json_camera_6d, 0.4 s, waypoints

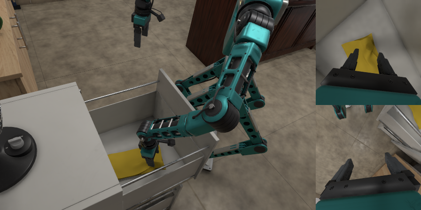R -78 -310 1038, -11 66 74, -28 70 -66, 94. L -20 230 974, 10 65 76, -28 75 -60, 56. Camera 1326, 11 -66 -74
{"right": {"position": [-0.078, -0.310, 1.038], "rotation": [0.953, 0.283, -0.109, -0.282, 0.696, -0.661], "gripper": 0.094}, "left": {"position": [-0.020, 0.230, 0.974], "rotation": [0.954, 0.150, -0.259, -0.281, 0.749, -0.600], "gripper": 0.056}}

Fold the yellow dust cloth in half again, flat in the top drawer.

{"right": {"position": [-0.078, -0.310, 1.038], "rotation": [0.953, 0.283, -0.109, -0.282, 0.696, -0.661], "gripper": 0.094}, "left": {"position": [-0.050, 0.216, 0.964], "rotation": [0.725, 0.519, -0.454, -0.689, 0.538, -0.486], "gripper": 0.056}}
